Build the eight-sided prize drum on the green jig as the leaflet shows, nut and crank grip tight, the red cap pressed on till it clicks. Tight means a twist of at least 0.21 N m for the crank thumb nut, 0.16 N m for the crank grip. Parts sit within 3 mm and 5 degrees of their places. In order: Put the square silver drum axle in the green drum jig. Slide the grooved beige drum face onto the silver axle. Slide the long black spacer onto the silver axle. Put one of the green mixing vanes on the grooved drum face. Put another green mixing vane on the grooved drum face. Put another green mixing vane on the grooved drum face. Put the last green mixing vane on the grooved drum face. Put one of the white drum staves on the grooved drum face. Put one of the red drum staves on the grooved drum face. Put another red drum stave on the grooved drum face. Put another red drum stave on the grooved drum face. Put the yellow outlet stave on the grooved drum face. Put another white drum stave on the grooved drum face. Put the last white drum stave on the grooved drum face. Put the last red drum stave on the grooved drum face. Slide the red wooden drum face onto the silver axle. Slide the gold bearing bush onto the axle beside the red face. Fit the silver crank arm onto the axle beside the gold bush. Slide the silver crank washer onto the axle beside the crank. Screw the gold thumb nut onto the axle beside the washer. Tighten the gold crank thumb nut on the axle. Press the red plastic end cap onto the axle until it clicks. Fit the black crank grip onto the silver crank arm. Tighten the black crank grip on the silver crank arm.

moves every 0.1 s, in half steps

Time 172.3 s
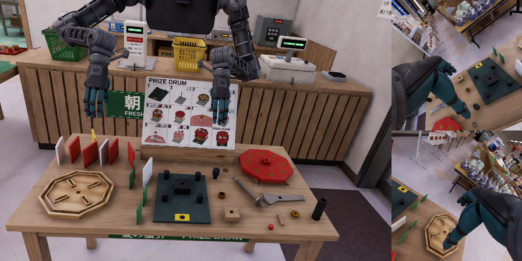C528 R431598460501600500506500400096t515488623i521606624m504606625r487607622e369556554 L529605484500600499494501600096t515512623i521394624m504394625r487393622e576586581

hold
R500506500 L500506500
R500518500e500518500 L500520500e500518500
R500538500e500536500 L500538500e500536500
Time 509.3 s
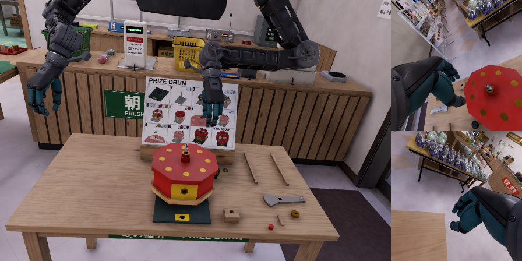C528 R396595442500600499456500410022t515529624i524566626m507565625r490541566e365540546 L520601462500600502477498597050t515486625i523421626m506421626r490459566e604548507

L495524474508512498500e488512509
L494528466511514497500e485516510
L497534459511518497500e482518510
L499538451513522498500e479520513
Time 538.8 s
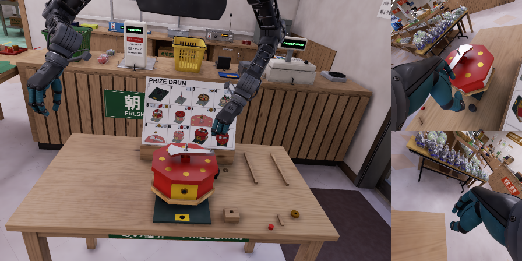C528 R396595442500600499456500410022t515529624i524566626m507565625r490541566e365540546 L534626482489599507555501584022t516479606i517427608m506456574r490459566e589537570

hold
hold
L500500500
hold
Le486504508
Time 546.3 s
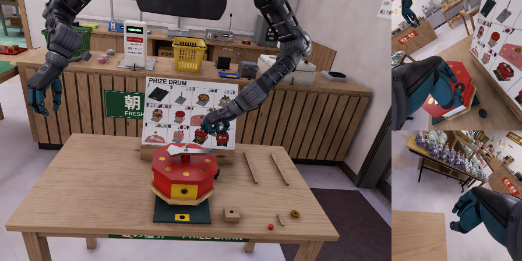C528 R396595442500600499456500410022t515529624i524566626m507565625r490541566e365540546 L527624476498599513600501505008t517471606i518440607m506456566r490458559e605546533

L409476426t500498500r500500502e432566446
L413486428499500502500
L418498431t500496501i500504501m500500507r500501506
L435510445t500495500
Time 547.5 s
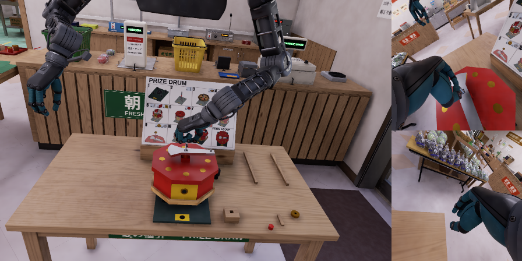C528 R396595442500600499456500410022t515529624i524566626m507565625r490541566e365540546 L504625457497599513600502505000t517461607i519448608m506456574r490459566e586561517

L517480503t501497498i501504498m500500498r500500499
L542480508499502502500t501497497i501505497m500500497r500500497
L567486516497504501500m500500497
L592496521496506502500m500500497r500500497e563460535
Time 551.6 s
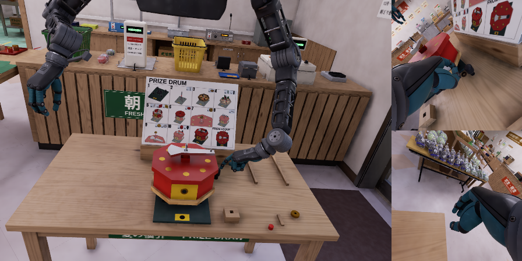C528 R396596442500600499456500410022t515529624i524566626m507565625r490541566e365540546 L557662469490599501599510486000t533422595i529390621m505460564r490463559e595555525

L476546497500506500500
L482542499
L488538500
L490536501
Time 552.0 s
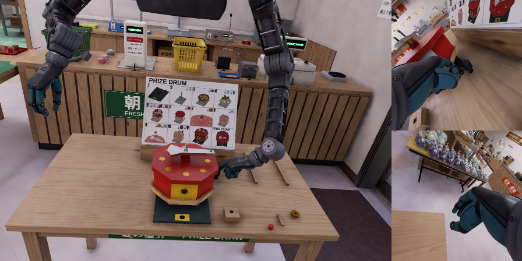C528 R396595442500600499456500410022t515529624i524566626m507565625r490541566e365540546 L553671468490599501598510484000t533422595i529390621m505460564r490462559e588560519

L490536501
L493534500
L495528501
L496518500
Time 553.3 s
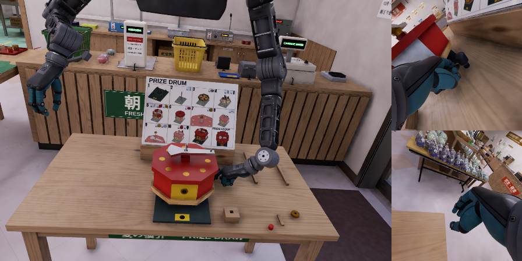C528 R396595442501600499456500410022t515529624i524566626m507565625r490541566e365540546 L551680469490599501598511484000t533422595i529390621m505460564r490462559e580564513

hold
hold
L508502498
L516502496
L525502494i500501501
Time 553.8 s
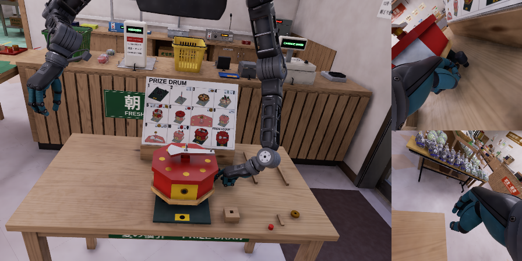C528 R396595442500600499456500410022t515529624i524566626m507565625r490541566e365540546 L553680468489599502598511484000t533422595i529388621m505460564r490462559e580564513

L528502491i500503501
L530502492
L529500494
L531502495i500504502
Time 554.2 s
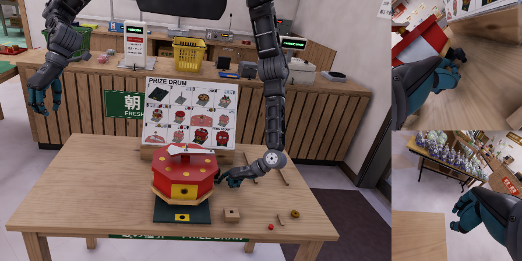C528 R396595442500600499456500410022t515529624i524566626m507565625r490541566e365540546 L558680467489599501598511484000t533422595i529389621m505460564r490462559e581563510

L530502492i500504502
L530502492
L529502494
L530502492
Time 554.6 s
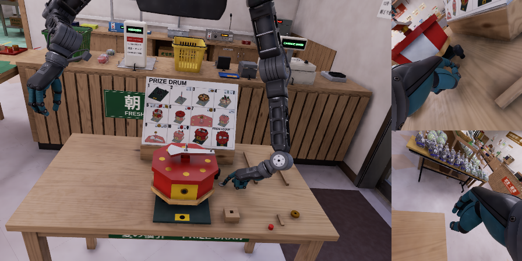C528 R396595442500600499456500410022t515529624i524566626m507565625r490541566e365540546 L564680465489599501598511484000t533422595i529388621m505460564r490462559e581563507

L530502492
L528502496
L524500495i499505501
L515492497
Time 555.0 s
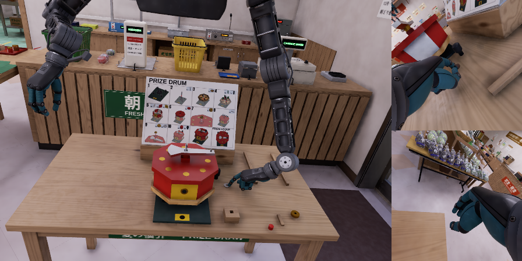C528 R396595442500600499456500410022t515529624i524566626m507565625r490541566e365540546 L569680464489599501598511484000t533422595i529390621m505460564r490462559e581562503

L506478497i499505501
L502464501i500502501
L499454502i500498500
L500458500i500497499
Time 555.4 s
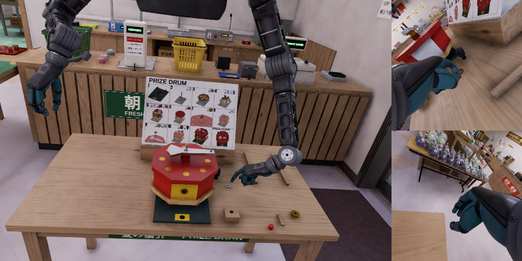C528 R396595442501600499456500410022t515529624i524566626m507565625r490541566e365540546 L570672464490600501598510484000t533422595i529392622m505460564r490462559e588560511

L500466500i500497499
L497482501
hold
L500500500
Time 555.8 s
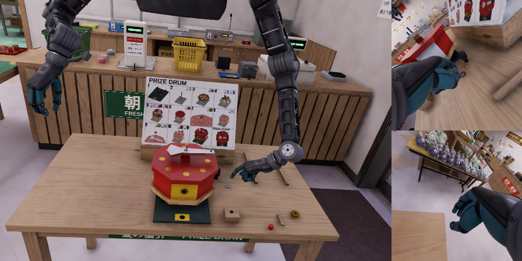C528 R396595442500600499456500410022t515529624i524566626m507565625r490541566e365540546 L569669464490599501598510484000t533422595i529390621m505460564r490462559e591558515

hold
hold
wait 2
Lt500506508i498501501m500500501
Lt497526523i493502502m500499503r500500501
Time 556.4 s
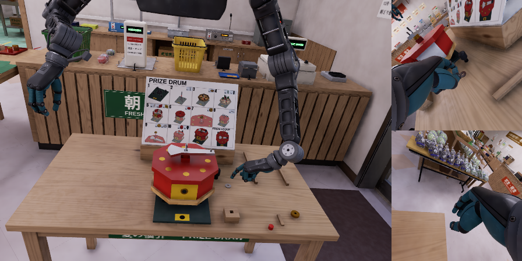C528 R396595442500600499456500410022t515529624i524566626m507565625r490541566e365540546 L570669464490599501598510484000t533423596i528390621m505460564r490462559e591558515

Lt491562531i491504502m501499505r500499504
Lt486570522i492504502m501498508r500499505
Lt487557508i493503501m501498507r500499505
Lt490534497m500498505r500498504
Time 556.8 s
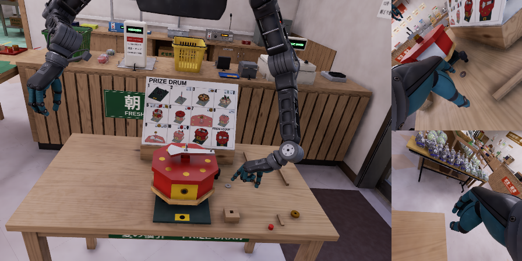C528 R396595442501600499456500410022t515529624i524566626m507565625r490541566e365540546 L570669464490599501598510484058t519499627i517394624m506458573r490461564e591558515

Lt495518496
Lt497510497m500499501r500499501
Lt499495500i500505502
L496492502500498500500t500486500i500511502
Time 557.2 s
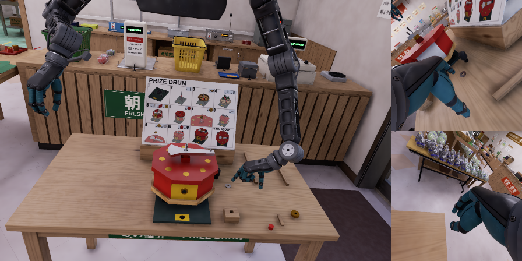C528 R396595442501600499456500410022t515529624i524566626m507565625r490541566e365540546 L570669464490599501598510484068t515509624i515396624m506457574r490460566e591558515

L491484504501492498500t500486498i499511501
L479484508505478496500t500489493i500512496
L467490513508462495500t501489486i500510491e513490549
L455496518509452493500t501490485i501513482
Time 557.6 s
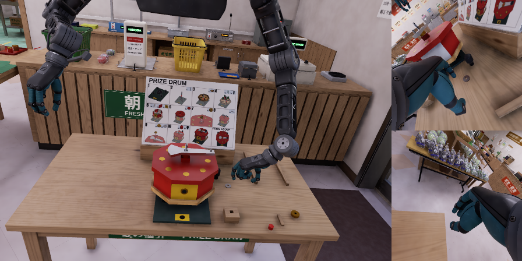C528 R396595442501600499456500410022t515529624i524566626m507565625r490541566e365540546 L564666466492600503600508503037t516488614i515415619m506457574r490460566e594557522

L454502519510448494500t501489489i501511486
L455508518510448494500t500495495i501509492
L458516517512448495500t500497498i500503498
L464524514511450497500
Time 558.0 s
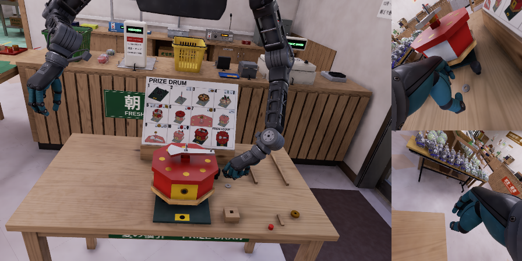C528 R396595442501600499456500410022t515529624i524566626m507565625r490541566e365540546 L556668470494599509592502539025t516481606i516426608m506457574r490460566e592557532

L473532510508456498500t500496499i500503499m500500498r500500498
L487534506505472499500t500499500i500501500m499500500r500500499
L496528502503486499500t500498500i500504500m500500498r500500499
L499516497t500501500i500500501m500500501r500500501
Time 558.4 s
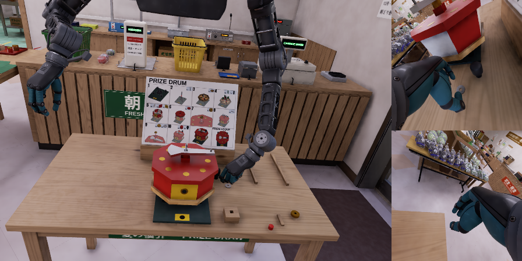C528 R396595442500600499456500410022t515529624i524566626m507565625r490541566e365540546 L553674471492599511584500555022t516479606i517428607m506456573r490460565e586559534

Lt500499500i500502500m501500500
Lt500500501i500499500m500500501
hold
Lt500501500
L499506502
L498512499
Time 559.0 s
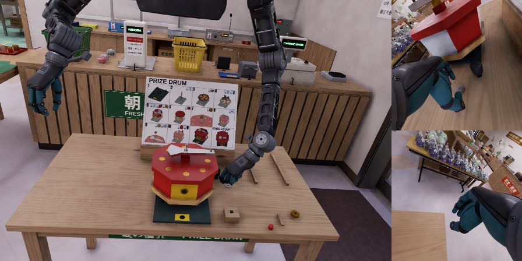C528 R396595442501600499456500410022t515529624i524566626m507565625r490541566e365540546 L553675471493599511584500555022t516479606i517427608m506457574r490460566e585560534

L497522498
L498528496
L499530497
L498526499
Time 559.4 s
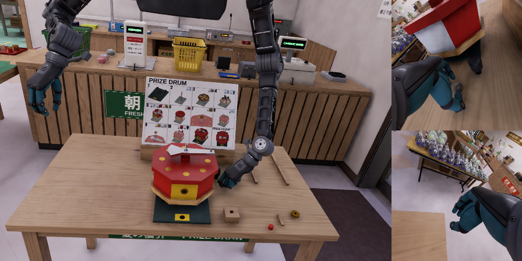C528 R396595442500600499456500410022t515529624i524566626m507565625r490541566e365540546 L552679471492599511584500555023t516480606i517427608m506457574r490460566e581563530

L500518500
hold
hold
Lt500495501i500504501
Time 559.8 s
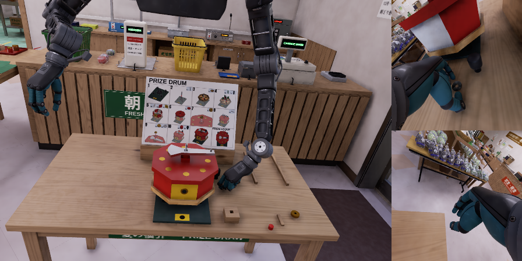C528 R396596442500600499456500410022t515529624i524566626m507565625r490541566e365540546 L552682470493599511584500555022t517479606i517428607m506457574r490460566e580563529

hold
Li500505501
Li500505500
Lt500497500i500505500
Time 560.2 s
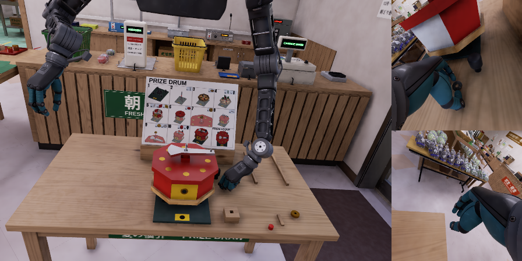C528 R396596442501600499456500410022t515529624i524566626m507565625r490541566e365540546 L553682470493599511584500555016t517476606i517433608m506457574r490460566e580563529

Li500505500
Lt500502500i501505500
L497502501i501505500
Li501505501
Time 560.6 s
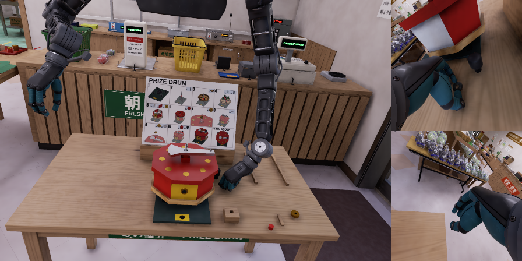C528 R396595442500600499456500410022t515529624i524566626m507565625r490541566e365540546 L552682470493599511584500555014t517477606i518439607m506457574r490460566e580563529

Li500504501
Li499500500
L502500504t500497500i500501499m500500499r500500499
L502496504t500495499i500502498m500500497r500500497
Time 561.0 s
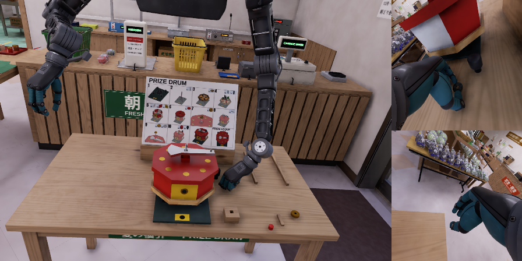C528 R396595442500600499456500410022t515529624i524566626m507565625r490541566e365540546 L552682470493599511584500555013t517476606i518440607m506456573r490460565e580563529

L502492501t500496500
L500486500i501504498m500500497r500500497
L500484500t500500499i501504499m500500497r500500497
L500484500m500500497
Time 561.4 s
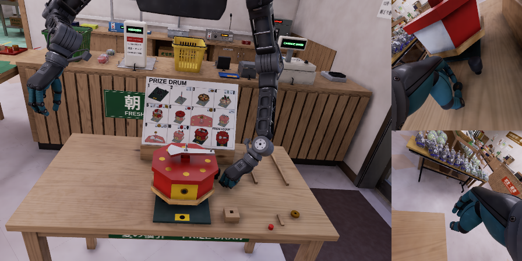C528 R396595442501600499456500410022t515529624i524566626m507565625r490541566e365540546 L552679471493599511584500555012t517475607i518440608m506456569r490460561e582562531

L500484500r500499498
L500486500t500499499
L499492502
hold
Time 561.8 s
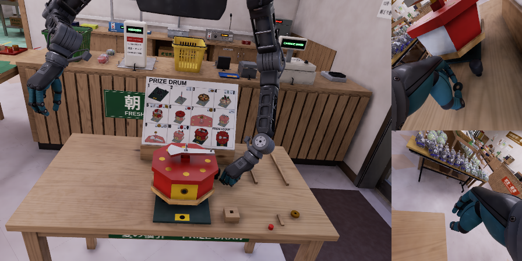C528 R396595442501600499456500410022t515529624i524566626m507565625r490541566e365540546 L552677471493599511584500555013t517476606i519440608m506456568r490459560e584561533

hold
hold
L501494498
L501488498
L502484501
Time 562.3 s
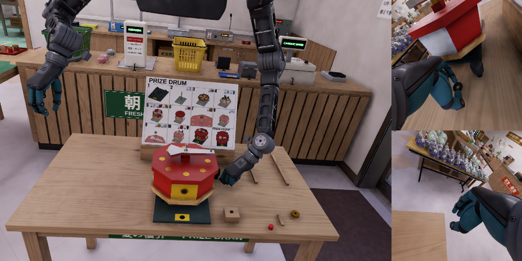C528 R396595442500600499456500410022t515529624i524566626m507565625r490541566e365540546 L552676470493599511584500555013t517476606i519440608m506456568r490459560e585561533

L499482502
L499480502
L500480500
L501480498
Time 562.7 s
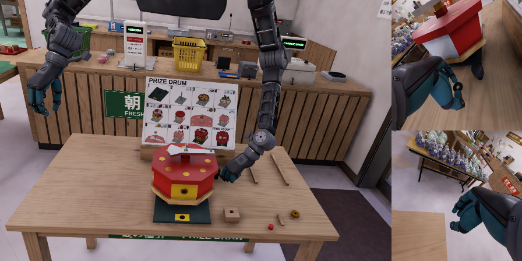C528 R396595442501600499456500410022t515529624i524566626m507565625r490541566e365540546 L552672471493599511584500555013t517476606i519440608m506456568r490459560e587559535

L500480500
L500482500
L500486500
hold
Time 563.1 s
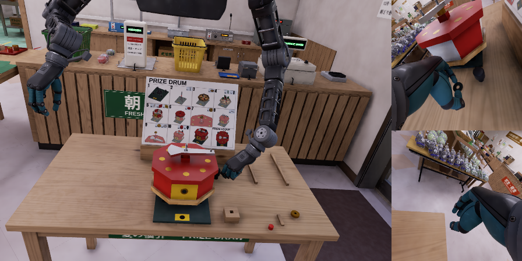C528 R396595442501600499456500410022t515529624i524566626m507565625r490541566e365540546 L552669471493599511584500555013t517476606i519440608m506456568r490459560e590557537

hold
hold
L500486500
L500468500
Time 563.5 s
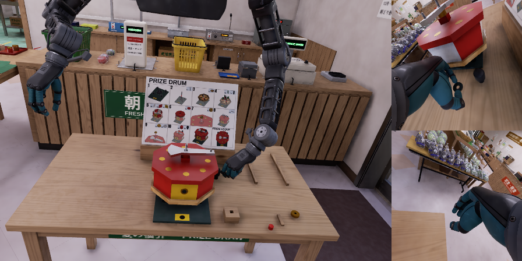C528 R396595442500600499456500410022t515529624i524566626m507565625r490541566e365540546 L552667471492599511584500555013t517476606i519440608m506456568r490459560e590556537

L500448500
L498434499
L495426497
L492426498
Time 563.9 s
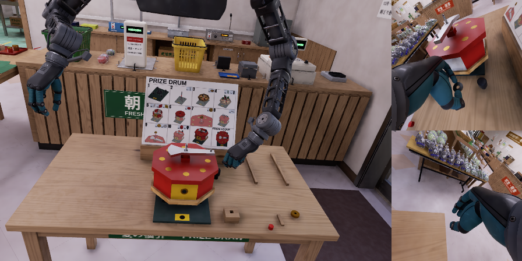C528 R396595442501600499456500410022t515529624i524566626m507565625r490541566e365540546 L552653470493599511584500555013t517476606i519440608m506456568r490459560e597550542

L489430498
L486434496499500502500
L479436492
L471440490
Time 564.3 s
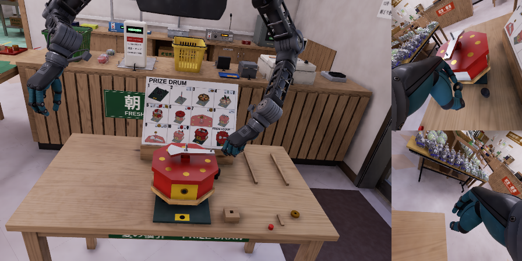C528 R396596442501600499456500410022t515529624i524566626m507565625r490541566e365540546 L549641470492599511584501555013t517476606i519440608m506456568r490459560e603544544

L468446491
L465452489
L456456488
L446458485
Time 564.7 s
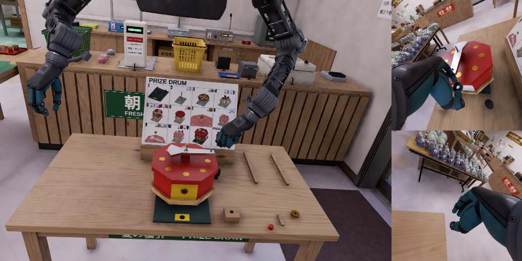C528 R396595442500600499456500410022t515529624i524566626m507565625r490541566e365540546 L540630467492599511584500555013t517476606i519440608m506456568r490459560e604543545

L440464483499500502500
L441470482
L438474482
L435476480
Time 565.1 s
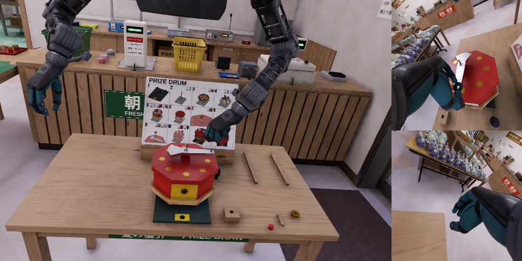C528 R396595442500600499456500410022t515529624i524566626m507565625r490541566e365540546 L528624464492599510584501555013t517476606i519440608m506456568r490459560e599548543

L431480480
L429486479
L431490480e449538484
L435494480e448536486
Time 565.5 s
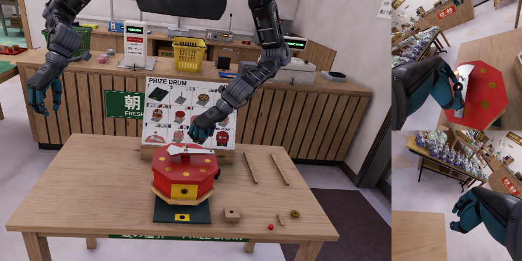C528 R396595442500600499456500410022t515529624i524566626m507565625r490541566e365540546 L514621459492599510584501555013t517476606i519440608m506456568r490459560e590556539

L440500483497502501500
L448506486
L462514489
L478518494
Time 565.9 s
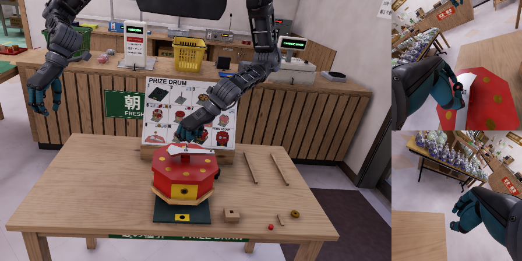C528 R396595442500600499456500410022t515529624i524566626m507565625r490541566e365540546 L504623456492599509584502554013t517476606i519440608m506456568r490459560e582561536

L490514497
hold
hold
hold
L502504501
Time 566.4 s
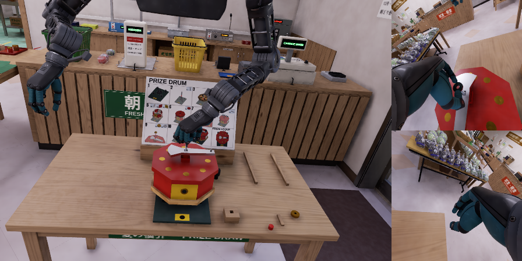C528 R396595442501600499456500410022t515529624i524566626m507565625r490541566e365540546 L504624456492599509584502554013t517476606i519440608m506456568r490459560e580562535

L502506501501498503500
L502508501
L500510500501500503500
L500510500
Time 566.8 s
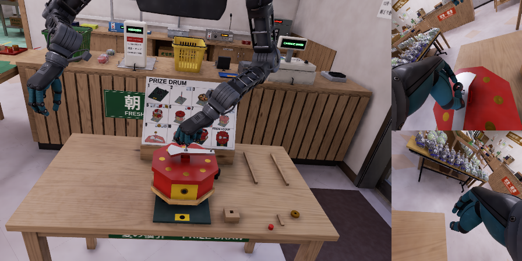C528 R396595442500600499456500410022t515529624i524566626m507565625r490541566e365540546 L504626456490599509584503555013t517476606i519440608m506456568r490459560e580562536

L500506500499500502500
L500504500499500502500
L500502500
hold
